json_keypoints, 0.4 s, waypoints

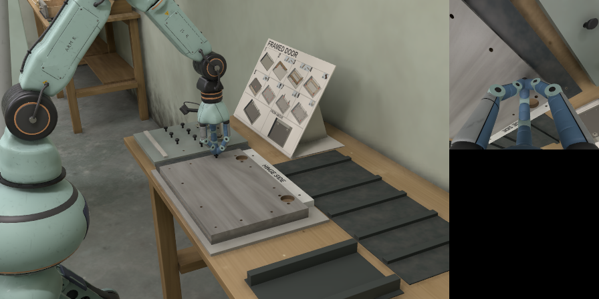R 448 11 47, 0 -1 -100, 97 26 0, 0, tips 0 -4 147, 5 4 146, -5 4 147. Base. Camera -71 -1340 699, 34 84 -41, 92 -40 -5
{"arm": {"points": [447.5, 12.0, 166.8, 438.1, 8.4, 46.8, 457.5, 13.5, 46.9], "thumb": [0.0, -4.0, 146.7], "index": [5.0, 3.9, 145.9], "middle": [-5.3, 4.0, 146.8]}, "base": [0.0, 0.0, 0.000]}

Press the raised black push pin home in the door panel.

{"arm": {"points": [447.0, 12.3, 161.1, 437.5, 8.8, 41.1, 457.1, 14.0, 41.1], "thumb": [0.0, 1.8, 143.9], "index": [-1.7, -1.0, 142.4], "middle": [2.3, -0.8, 142.0]}}
